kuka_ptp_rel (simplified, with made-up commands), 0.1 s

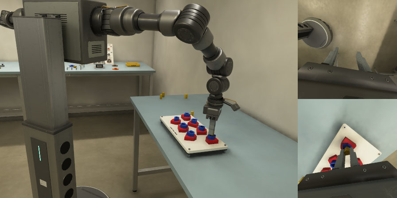R joints 79 107 -121 90 -48 3 162, 134 -725 937, 0 -1 -100, -100 -1 0, 15. L joints 90 78 -110 122 -73 -10 75, 344 479 1005, 0 0 -100, 84 54 0, 56. Torso joints 888. Base. Camera -783 -839 1357, 86 40 -31, 43 -90 4

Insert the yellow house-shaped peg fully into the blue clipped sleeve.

R: PTP_REL {A1 0.02, A2 -0.07, A3 -0.39, A4 -0.08, A5 0.37, A6 0.04, A7 0.01}
R: GRIP(11.4)
